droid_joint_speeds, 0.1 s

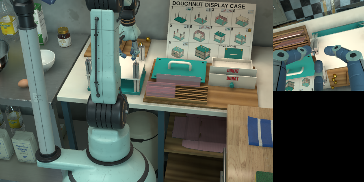R joints 0 2 114 0 57 -45, 386 3 222, 1 0 -100, 70 71 0, 30, tips 0 -25 146, 19 11 146, -19 11 146. Torso joints 280. Base. Camera -945 -283 1088, 77 15 -61, 17 -99 -3

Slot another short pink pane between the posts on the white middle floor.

[0.31, -0.02, 0.03, 0.08, -0.02, 0.32, 0.81, 0.000, 0.000, 0.000, 0.000, 0.000, 0.000, 0.000, 0.000, 0.000, 0.000, 0.000, 0.000, 0.00]
